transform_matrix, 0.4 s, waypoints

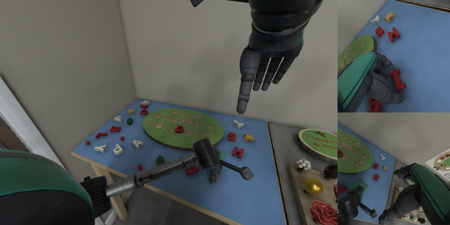R 425 67 381, 0 0 -100, 100 0 0, 96, tips 15 -12 123, 21 106 124, 4 106 125, -13 107 122, -28 104 102. L 479 103 21, 0 0 -100, -100 3 0, 42, tips 15 -8 125, 15 -86 125, 6 -44 74, -10 -40 66, -21 -39 59. Base. Head 33 29. Camera 113 50 521, 69 48 -55, 55 -84 -4
right matrix: -0.001 1.000 -0.003 0.425 1.000 0.001 -0.002 0.067 -0.002 -0.003 -1.000 0.381; gripper: 0.096; thumb: 0.015 -0.012 0.123; index: 0.021 0.106 0.124; middle: 0.004 0.106 0.125; ring: -0.013 0.107 0.122; little: -0.028 0.104 0.102
left matrix: -0.026 -1.000 -0.003 0.479 -1.000 0.026 0.000 0.103 0.000 0.003 -1.000 0.021; gripper: 0.042; thumb: 0.015 -0.008 0.125; index: 0.015 -0.086 0.125; middle: 0.006 -0.044 0.074; ring: -0.010 -0.040 0.066; little: -0.021 -0.039 0.059
base: 0.000 0.000 0.000
head: 0.580 0.511

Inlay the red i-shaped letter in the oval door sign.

right matrix: 0.000 1.000 -0.001 0.426 1.000 0.000 0.000 0.067 0.000 -0.001 -1.000 0.380
left matrix: -0.025 -1.000 -0.001 0.479 -1.000 0.025 0.000 0.103 0.000 0.001 -1.000 0.020; gripper: 0.037; thumb: 0.015 -0.012 0.125; index: 0.015 -0.081 0.125
